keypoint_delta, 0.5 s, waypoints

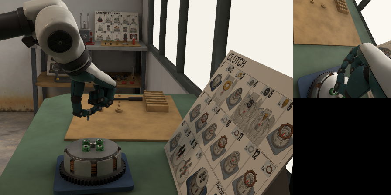R -117 257 724, -2 100 1, 56 0 83, 5, tips 18 32 107, 18 60 108, 6 45 64, -10 42 57, -22 42 52. Base. Camera 1175, 1 28 96, 100 -4 0

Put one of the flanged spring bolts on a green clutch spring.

R497525462506501501502501493t500503498i501494497m500500500r500500499l500500500 B500500500
